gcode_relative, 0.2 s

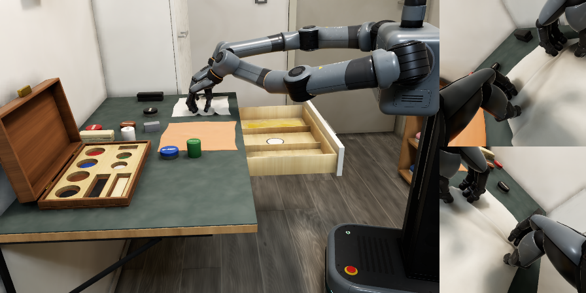R 802 -207 818, 4 1 -100, 90 43 4, 28, tips 16 23 124, 25 68 124, 6 67 124, -14 67 121. L 760 -49 818, 4 1 -100, -100 -9 -4, 24, tips 16 -26 124, 25 -66 125, 6 -66 125, -14 -68 121. Base. Camera 309 1310 1296, 25 -88 -41, -97 -25 -4

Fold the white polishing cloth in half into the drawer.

T1 G91 G1 X0.0 Y0.0 Z0.0 A0.0 B0.0 C0.0 S16.2
T1 M100 (thumb) 0.1 7.5 -2.8
T1 M100 (index) -0.2 -2.1 -1.0
T1 M100 (middle) 0.0 -0.4 -1.0
T1 M100 (ring) 0.2 -2.4 0.0
T2 G91 G1 X0.0 Y0.0 Z0.0 A0.0 B0.0 C0.0 S0.0
T2 M100 (thumb) 1.9 -19.1 -5.2
T2 M100 (index) -1.2 11.2 -3.1
T2 M100 (middle) 0.0 6.3 -1.1
T2 M100 (ring) 0.1 1.8 0.0
